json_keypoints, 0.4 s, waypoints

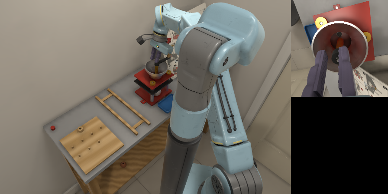R 558 347 1048, -24 18 -95, 59 81 0, 18. Base. Camera -264 200 1705, 65 15 -74, 22 -98 0
{"arm": {"points": [587.0, 326.3, 1162.7, 547.0, 332.2, 1048.1, 569.1, 362.8, 1048.2]}, "base": [0.0, 0.0, 0.000]}

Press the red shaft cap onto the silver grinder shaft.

{"arm": {"points": [519.0, 377.6, 1140.0, 472.2, 393.6, 1029.1, 497.1, 422.1, 1029.1]}}
